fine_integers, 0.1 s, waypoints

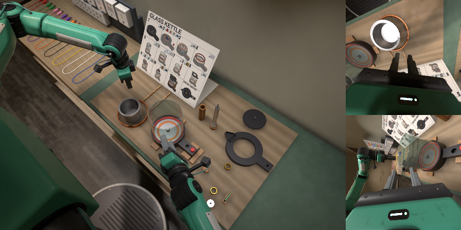R 413 -99 208, 49 82 -29, 21 -43 -88, 36. L 524 228 171, 0 0 -100, 52 85 0, 23. Base. Camera 217 -350 916, 35 37 -86, 65 -75 -6
41281,-9924,20807,-19123,1166,-6485,3649,52365,22756,17085,8521,30205,-23,2265,0,0,0

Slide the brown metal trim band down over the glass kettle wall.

40916,-10005,20503,-17597,3093,-6352,3649,52136,24321,15753,10389,29282,312,2265,-7,0,-1
